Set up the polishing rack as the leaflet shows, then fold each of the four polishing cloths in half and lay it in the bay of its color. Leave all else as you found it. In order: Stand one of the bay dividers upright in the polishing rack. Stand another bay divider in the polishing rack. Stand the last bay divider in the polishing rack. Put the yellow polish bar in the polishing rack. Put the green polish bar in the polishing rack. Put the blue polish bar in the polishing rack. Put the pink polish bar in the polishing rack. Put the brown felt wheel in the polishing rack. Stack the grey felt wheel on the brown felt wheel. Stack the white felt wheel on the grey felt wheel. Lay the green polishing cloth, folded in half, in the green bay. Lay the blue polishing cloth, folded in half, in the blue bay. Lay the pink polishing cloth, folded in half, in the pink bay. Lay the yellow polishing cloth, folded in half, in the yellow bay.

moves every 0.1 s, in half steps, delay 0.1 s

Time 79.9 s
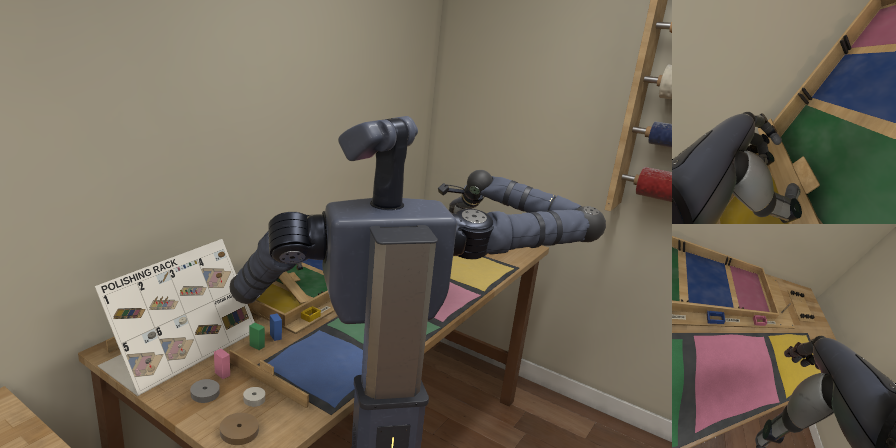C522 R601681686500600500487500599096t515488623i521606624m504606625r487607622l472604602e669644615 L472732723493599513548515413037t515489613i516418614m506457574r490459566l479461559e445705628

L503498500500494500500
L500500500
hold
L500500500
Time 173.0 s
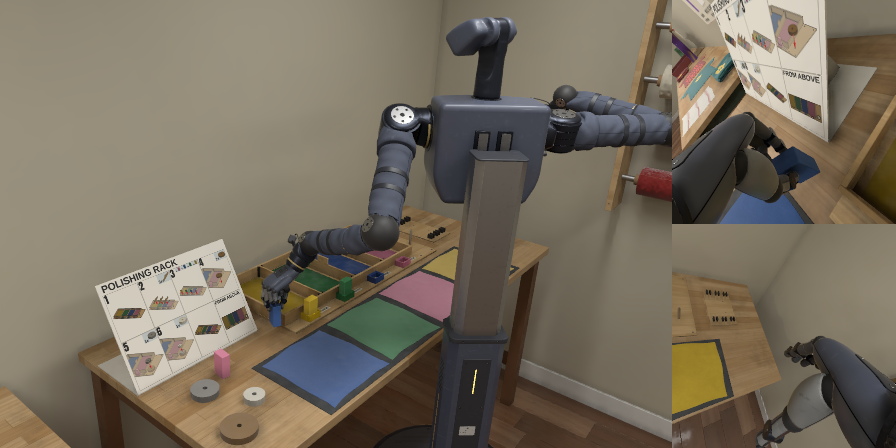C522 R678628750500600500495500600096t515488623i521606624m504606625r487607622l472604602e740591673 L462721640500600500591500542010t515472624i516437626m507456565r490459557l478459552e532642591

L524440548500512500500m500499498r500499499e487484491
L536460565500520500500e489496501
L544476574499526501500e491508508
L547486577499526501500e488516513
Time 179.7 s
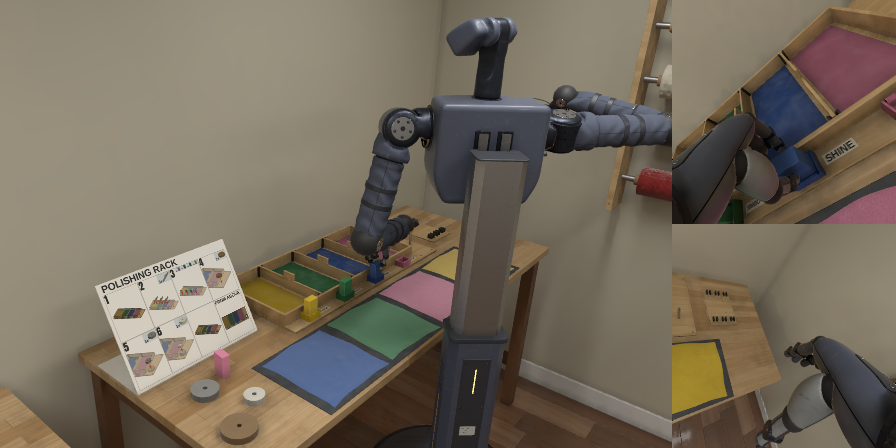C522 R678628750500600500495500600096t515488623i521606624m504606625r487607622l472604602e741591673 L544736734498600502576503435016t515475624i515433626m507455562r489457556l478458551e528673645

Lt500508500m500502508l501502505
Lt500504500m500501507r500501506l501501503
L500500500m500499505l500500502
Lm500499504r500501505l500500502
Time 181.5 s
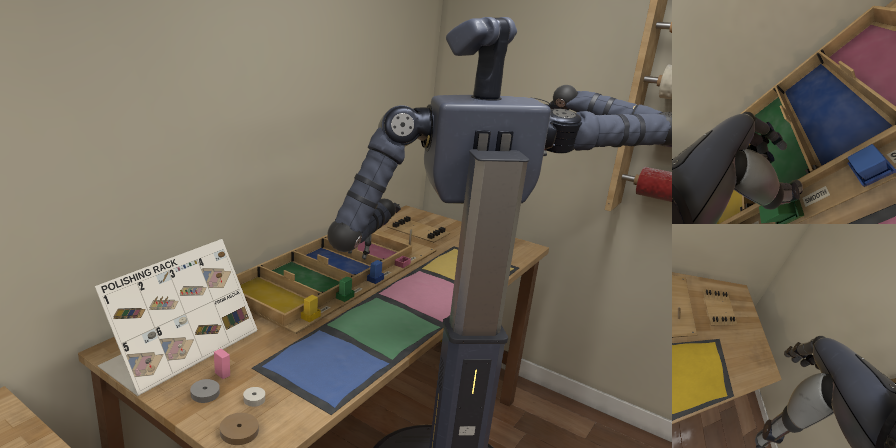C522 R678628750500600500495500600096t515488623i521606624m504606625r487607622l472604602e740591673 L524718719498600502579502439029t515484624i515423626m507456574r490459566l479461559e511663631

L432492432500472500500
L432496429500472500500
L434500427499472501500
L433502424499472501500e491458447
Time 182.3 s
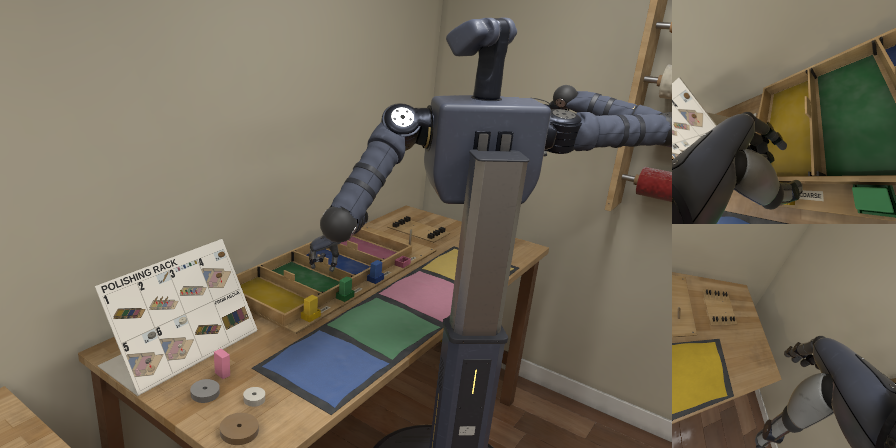C522 R678628750500600500495500600096t515488623i521606624m504606625r487607622l472604602e740591673 L493716684499600501598501481029t515484624i515423626m507456574r490459566l479461559e507643603

L442502421499472501500e515462457
L443504420499472501500e516464461
L446504419500472500500e516464464
L447504418500472500500e524470465
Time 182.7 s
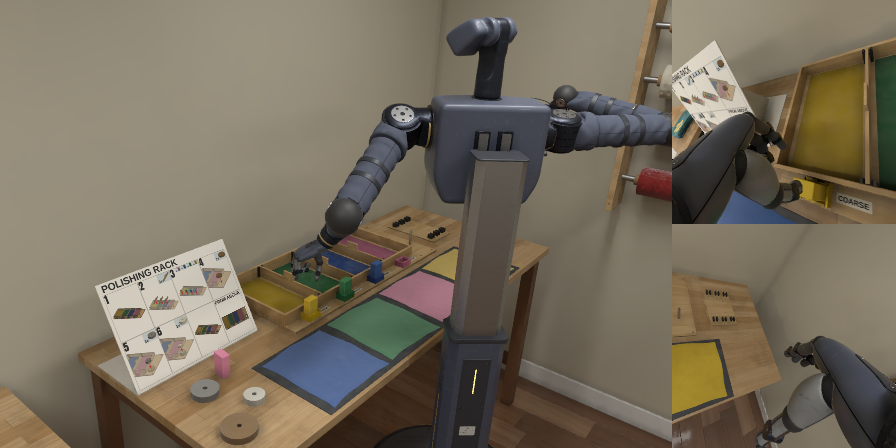C522 R678628750500600500495500600096t515488623i521606624m504606625r487607622l472604602e740591673 L482717669499600501600501500029t515484624i515423626m507456574r490459566l479461559e509636596

L447502418500472500500e551488467
L449504416499470499500e578510470
L450502418499470501500e585524482
L452500419499472501500e577526491
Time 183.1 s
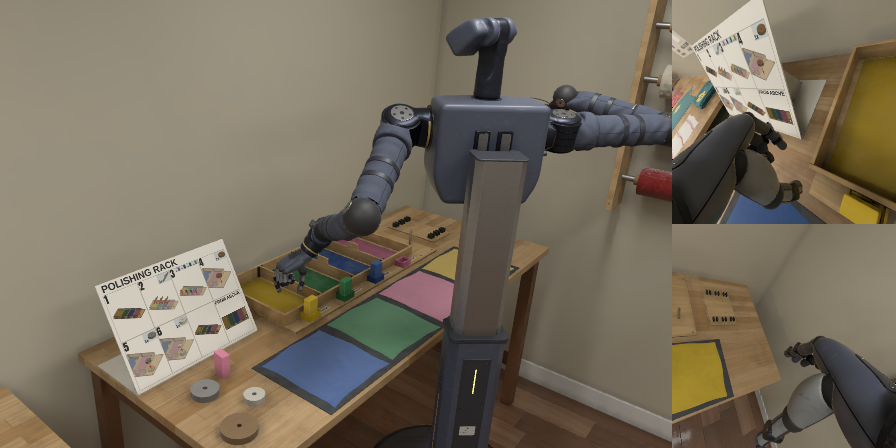C522 R678628750500600500495500600096t515488623i521606624m504606625r487607622l472604602e740591673 L470718650500600500598500522029t515484624i515423626m507456574r490459566l479461559e520633588

L454500419500472500500e546512493
L450504418500472500500
L444508418499472499500
L444508418499472499500
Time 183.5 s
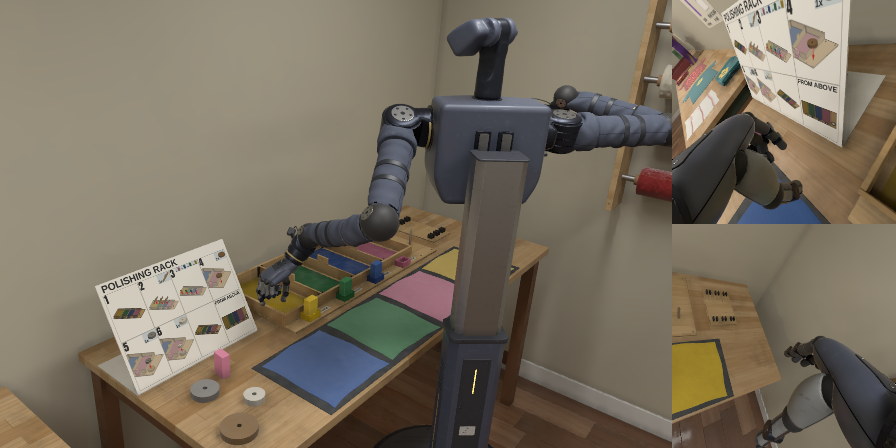C522 R678628750500600500495500600096t515488623i521606624m504606625r487607622l472604602e740591673 L460718632500600500591500542029t515484624i515423626m507456574r490459566l479461559e530635586

L444506418499472501500e497506506
L447504418499472501500e501518511
L449504419500472500500e492518515
L443508422500474500500e490530523
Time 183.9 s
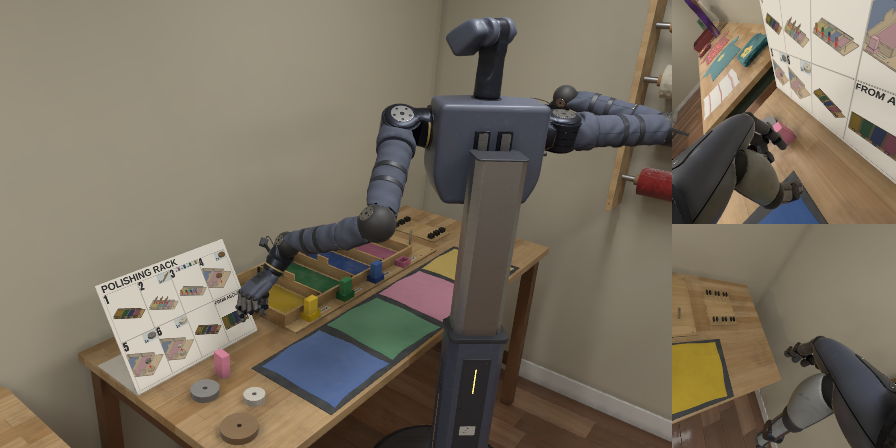C522 R678628750500600500495500600096t515488623i521606624m504606625r487607622l472604602e740591673 L446720611501600501577499563029t515484624i515423626m507456574r490459566l479461559e528637588

L441512425497480500500e491542535
L444520428497488500500e479528530
L448526435
L461532454
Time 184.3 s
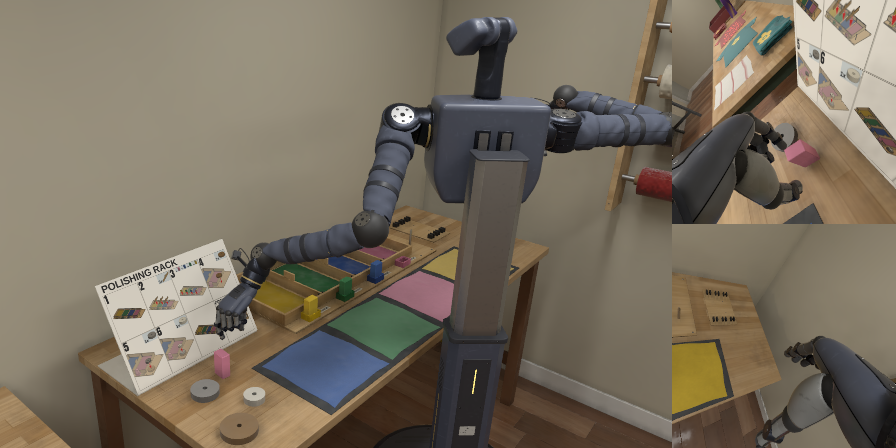C522 R678628750500600500495500600096t515488623i521606624m504606625r487607622l472604602e740591673 L435723597501600500571499571029t515484624i515423626m507456574r490459566l479461559e525643593

L479534473
L492522491
hold
hold
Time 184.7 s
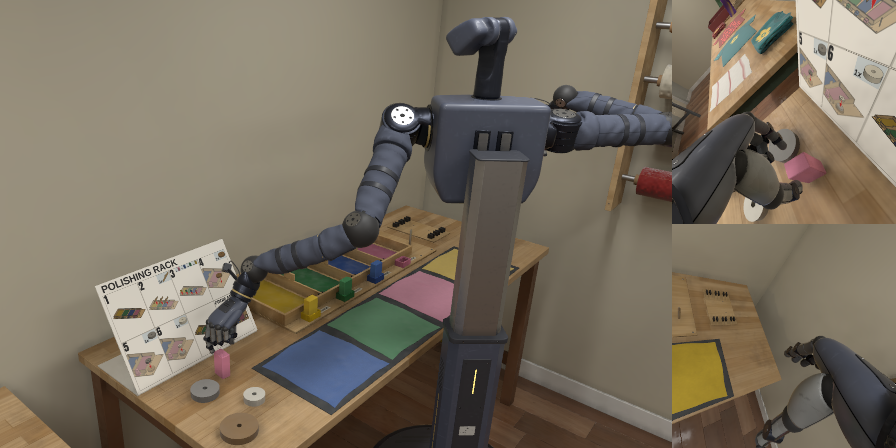C522 R678628750500600500495500600096t515488623i521606624m504606625r487607622l472604602e741591673 L431729592501600500571500571029t515484624i515423626m507456574r490459566l479461559e520644597

hold
L500506497t500499500i500502500
L500514497t500494499i500506499m500500499r500500499
L499520499501502501500t500499500i500501500m499500500r501500500
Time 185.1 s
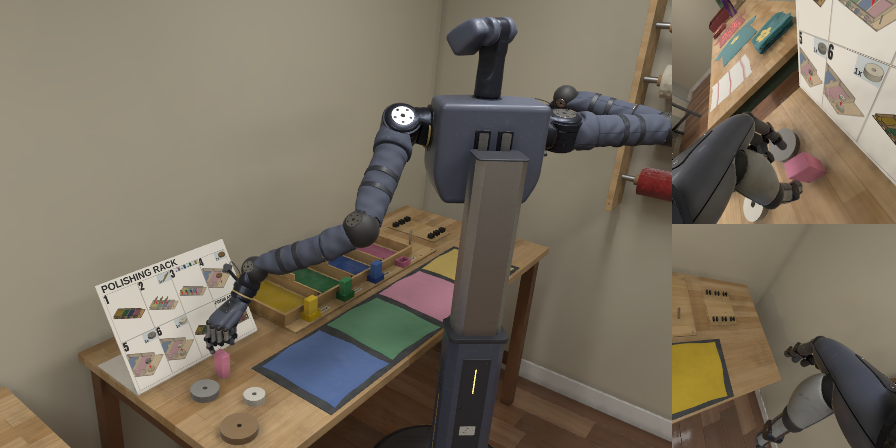C522 R678628750500600500495500600096t515488623i521606624m504606625r487607622l472604602e740591673 L431730591501600499571500571027t515482624i515425626m507456574r490459566l479461559e520645597

L497526497
L499526499500502500500m500500501
L500524500
L500520500r499500500
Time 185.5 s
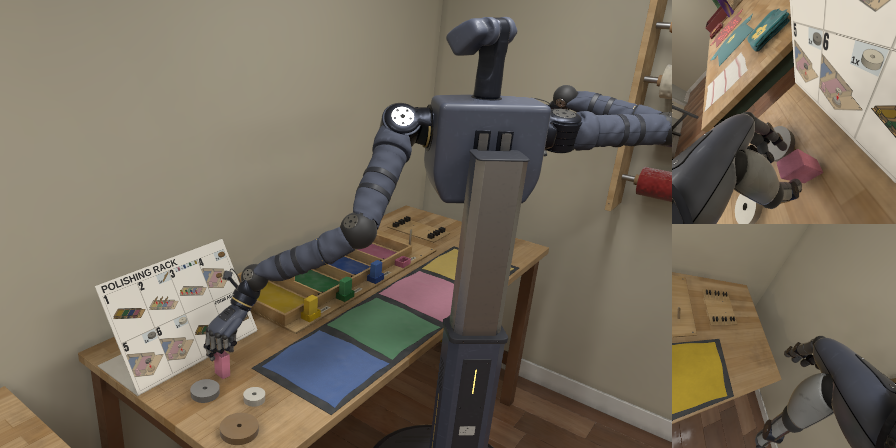C522 R678628750500600500495500600096t515488623i521606624m504606625r487607622l472604602e740591673 L431736591501600500572500570027t515482624i515424626m506456574r491459566l479461559e518647600

L501516499
hold
hold
hold
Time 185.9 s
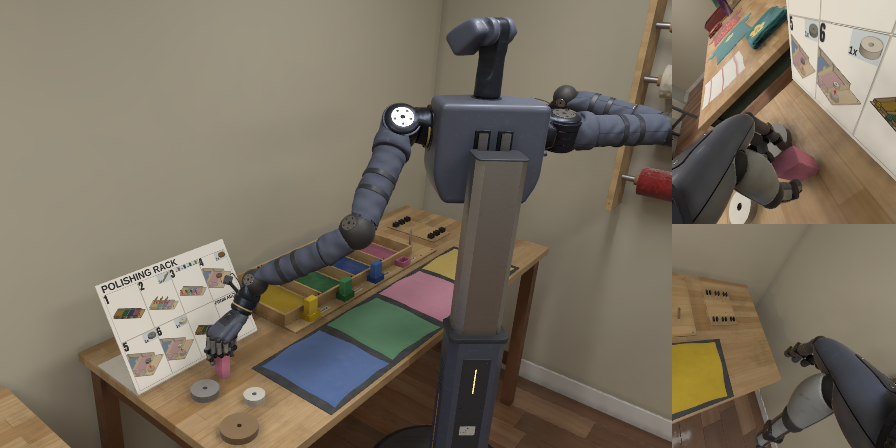C522 R678628750500600500495500600096t515488623i521606624m504606625r487607622l472604602e741591673 L431738591500600500572500570027t515482624i515424626m506456574r490460566l479461559e518648601

Lt500495500i499506500
hold
Lt500495500i500507500
Lt500496500i500507500
Lt500496500i500507500
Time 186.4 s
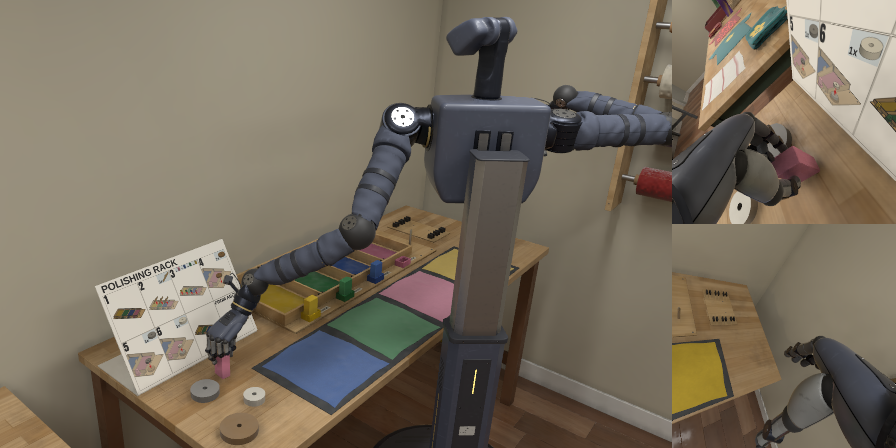C522 R678628750500600500495500600096t515488623i521606624m504606625r487607622l472604602e741591673 L431738591500600500572500570018t515477624i515431626m506456574r490460566l479461559e518648601

L500500500501502501500t500496500i500507500
Lt500496500i501507500
L500500500500500500500t500496500
Lt500497499i501506498
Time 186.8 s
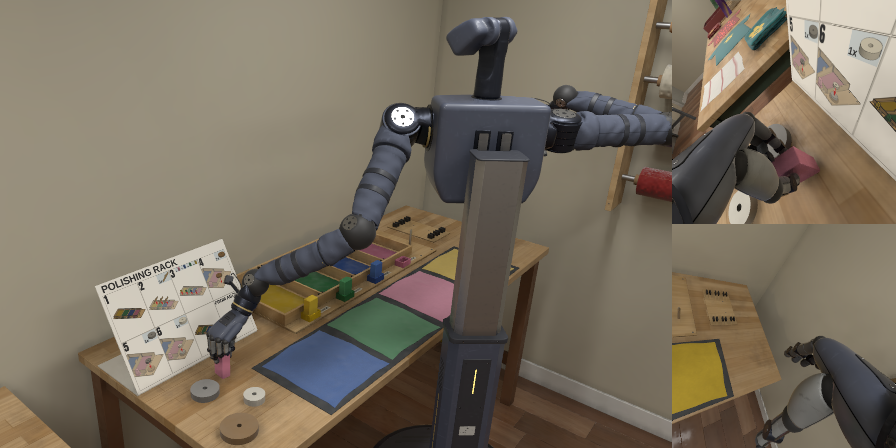C522 R678628750500600500495500600096t515488623i521606624m504606625r487607622l472604602e741591673 L431738591500600500572500569013t515474625i515437626m506456574r490460566l479461559e518648601

Lt500491498i501510497m500500498r500500498l500500499
Lt501486496i502515495m500500497r500500497l500500497
Lt501484496i502515495
Lt502484496i503516495m500500497r500500497
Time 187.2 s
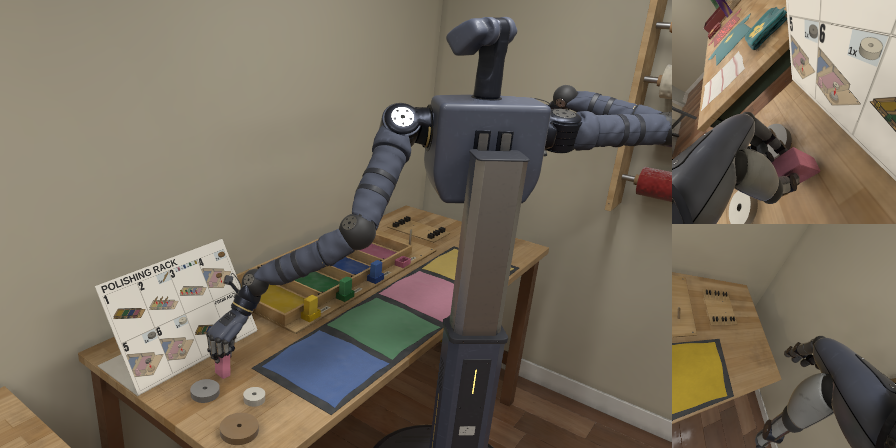C522 R678628750500600500495500600096t515488623i521606624m504606625r487607622l472604602e741591673 L431738591500600500572500569011t515474624i515439626m507456572r490460564l479461557e518648601

Lm500500497r500500497l501499498
Lm500500497l501499498
Li502515495m500500497r500500497l501499498
Lm500500497l500500498
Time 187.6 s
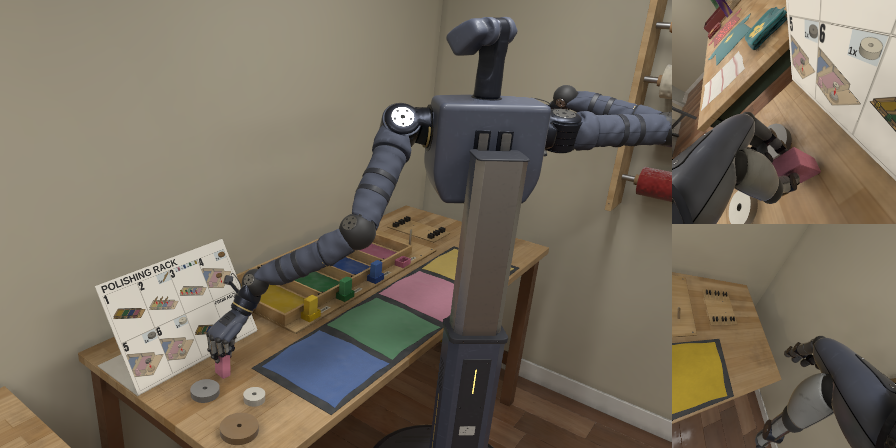C522 R678628750500600500495500600096t515488623i521606624m504606625r487607622l472604602e741591673 L431738591500600500572500569011t515474624i516439626m507456569r490460561l479460555e518648601

L500488500m500500497r500499497l500500498
L500466503
L508440512m500500497r500499498l500499498
L516420527
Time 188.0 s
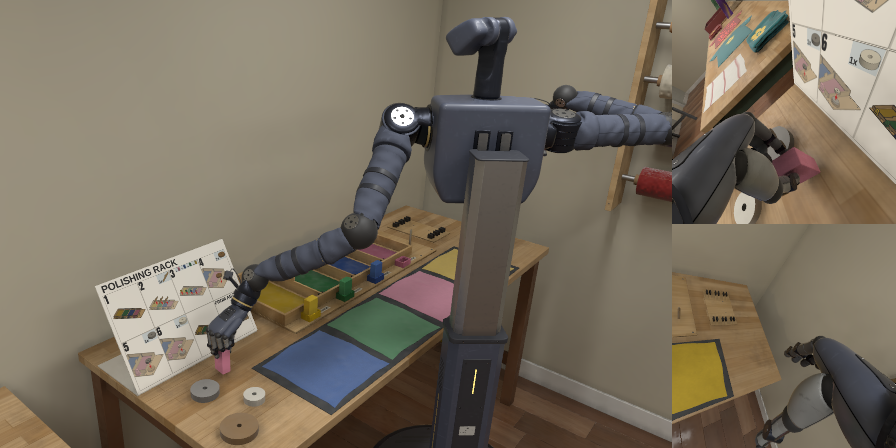C522 R678628750500600500495500600096t515488623i521606624m504606625r487607622l472604602e741591673 L431731592500600500572500569011t515474624i516439626m507456565r490459558l479460552e521645597

L527418545500502500500
L535430563500504500500m500499498r500499499l500499499e544502483
L542448576500510500500
L547466582500516500500
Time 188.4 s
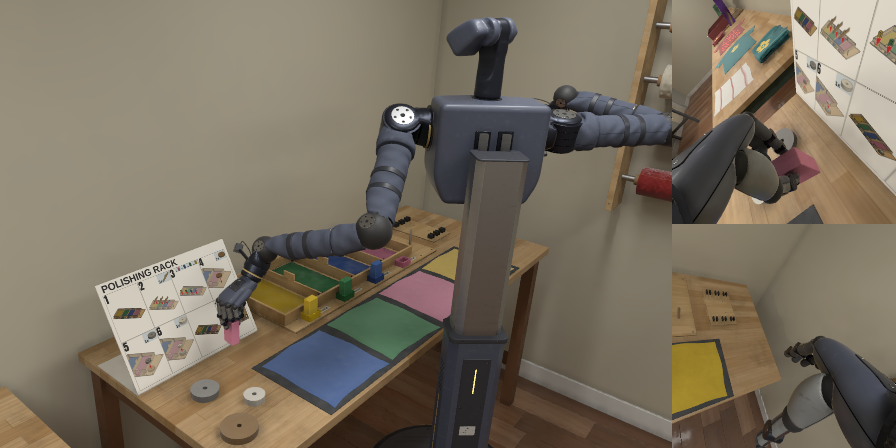C522 R678628750500600500495500600096t515488623i521606624m504606625r487607622l472604602e741591673 L439716605499600500575501566012t515474624i516439626m507455563r490458557l478458551e530644593

L550478585501520499500
L552486589501524499500
L553488591499524499500
L556490590499522499500e510498498
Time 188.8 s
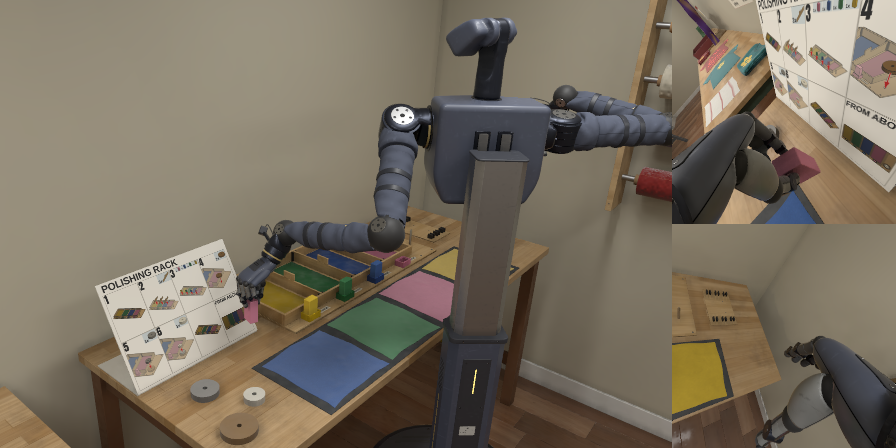C522 R678628750500600500495500600096t515488623i521606624m504606625r487607622l472604602e740591673 L450712625500600499585501553012t515474624i516439626m507455562r490458556l478458551e537646593

L556492590501522499500e503494497
L555494589501522499500e504504504
L556494588501522499500e506514511
L560494589501524499500e508518512
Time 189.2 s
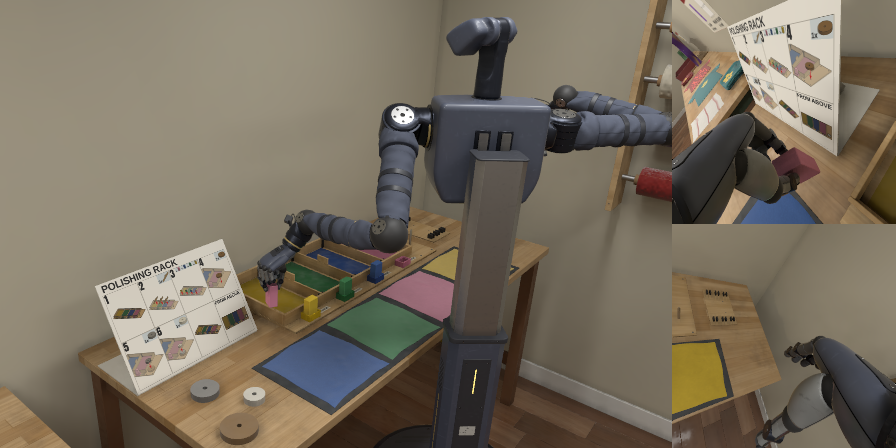C522 R678628750500600500495500600096t515488623i521606624m504606625r487607622l472604602e741591673 L462710645500600499593501538012t515474624i516439626m507455562r490458556l478458551e538647593

L562496590500524500500e505522518
L563498591500522500500e497522521
L562498590501522499500e468508515
L563498586501522499500e441498509
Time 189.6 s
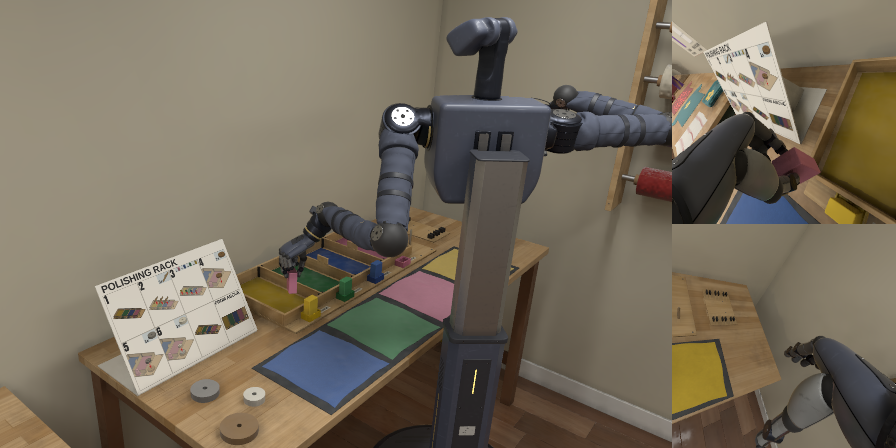C522 R678628750500600500495500600096t515488623i521606624m504606625r487607622l472604602e741591673 L475709663499600499597501523012t515474624i516439626m507455562r490458556l478458551e538650597

L564498581499522499500e452508521
L564500581499522499500e476526535
L561498584501524499500e488536546
L563496586501524499500e492540551
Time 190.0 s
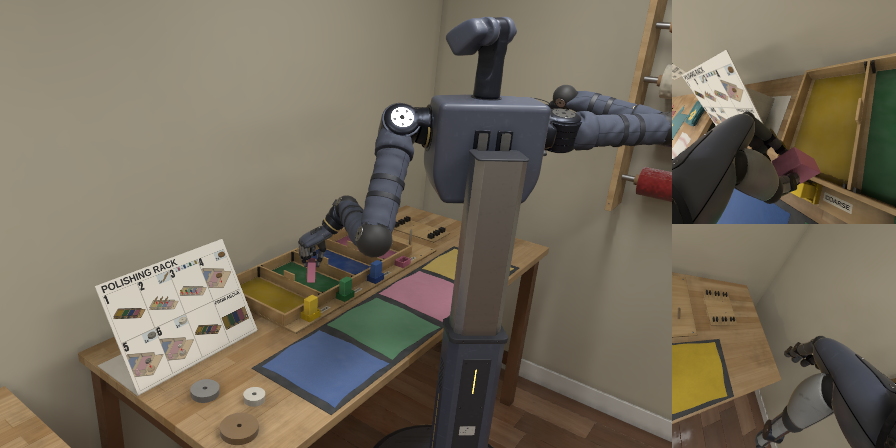C522 R678628750500600500495500600096t515488623i521606624m504606625r487607622l472604602e740591673 L489709681500600499600501506012t515474624i516439626m507455562r490458556l478458551e529653602

L564496584501522499500e493540556
L564500581500522500500e496536558
L564502579499522499500
L562500577500522497500t503484496r500499499
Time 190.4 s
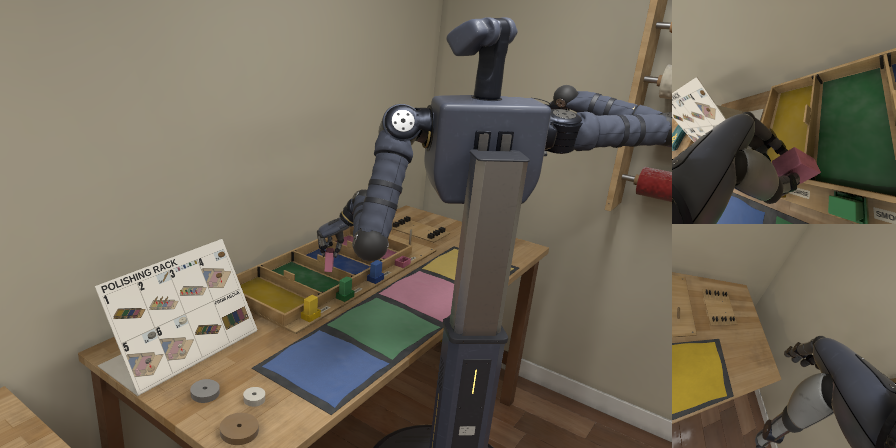C522 R678628750500600500495500600096t515488623i521606624m504606625r487607622l472604602e740591673 L505709702499600499599500486012t515474624i516439626m507455562r490458556l478458551e528664618

L564500576501522499500
L568498577500524500500
L568500580500524500500e501526571
L565502580501522499500e494520575
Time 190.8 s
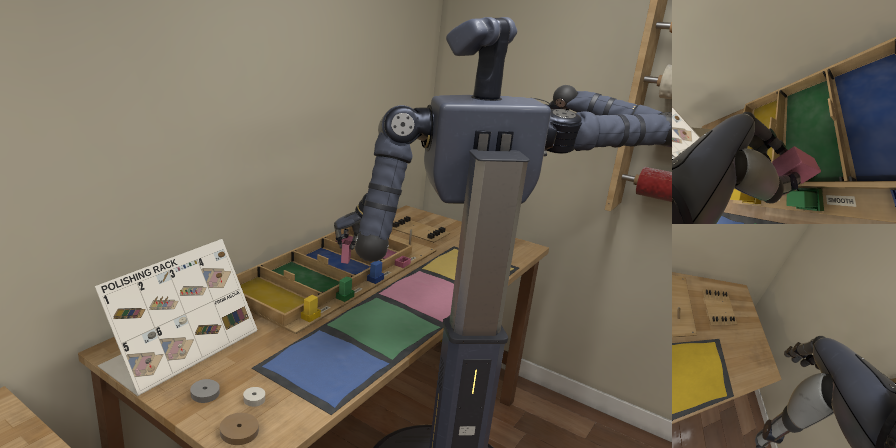C522 R678628750500600500495500600096t515488623i521606624m504606625r487607622l472604602e740591673 L517709717499600499596500471012t517474625i516439626m507455562r490457556l478458551e530669628

L563502580501522499500e503518575
L567504578501522499500e511514574
L571504574501522499500e497508578
L572500572500522500500e501504576
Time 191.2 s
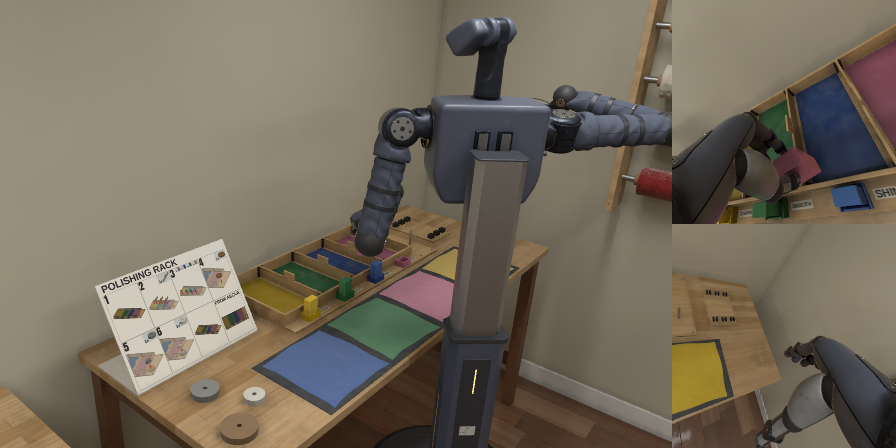C522 R678628750500600500495500600096t515488623i521606624m504606625r487607622l472604602e740591673 L534710737499600499588500453012t517474625i516439626m507455562r490457556l478458551e530674650

L572500570499524499500e506502578
L575502567500524497500e504498576
L577504564501518499500t500484496e522498571
L584502562501510499500e552496568
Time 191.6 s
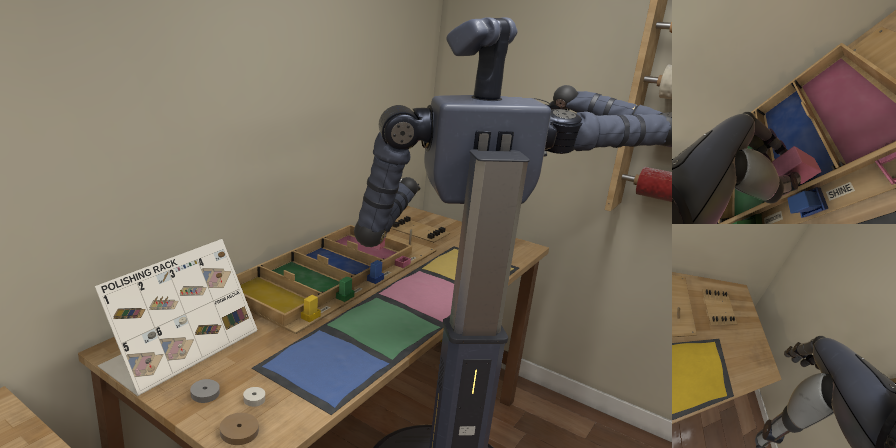C522 R678628750500600500495500600096t515488623i521606624m504606625r487607622l472604602e741591673 L548710750499600498580500441012t517474625i516439626m507455562r490457556l478458551e531674663

L590504559e566494567
L592508556500502500500
L578530545
L550562531
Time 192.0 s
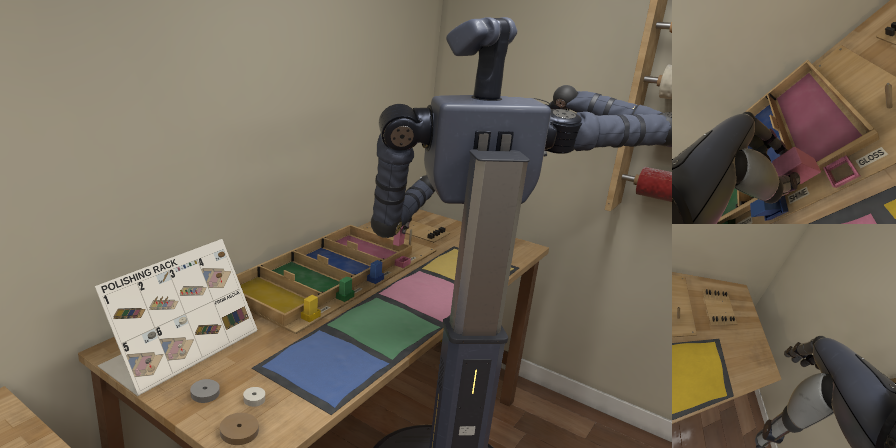C522 R678628750500600500495500600096t515488623i521606624m504606625r487607622l472604602e740591673 L568713764499600498578500438012t516474625i516439626m507455562r490457556l478458551e544672678

L522576517501500499500e507492522
L503566505e488494519
L494544500e491498508
L496520499
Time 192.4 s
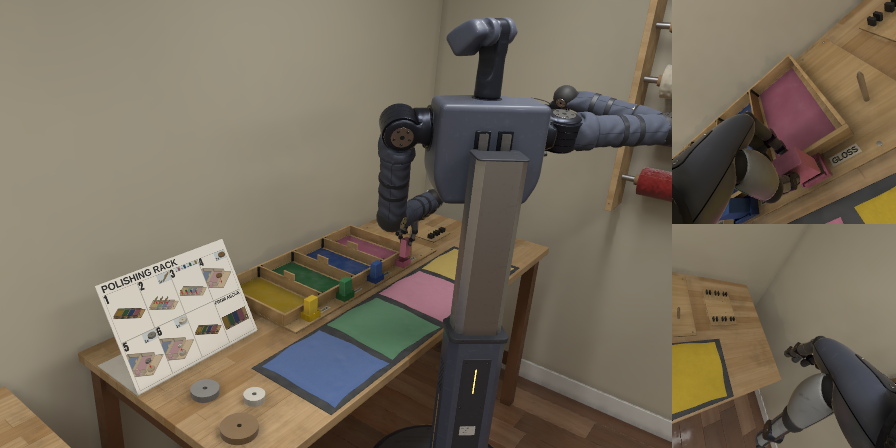C522 R678628750500600500495500600096t515488623i521606624m504606625r487607622l472604602e740591673 L573727767499600498578500438012t516474625i516439626m507455562r490457556l478458551e549670684

hold
hold
hold
L497498500500502500500
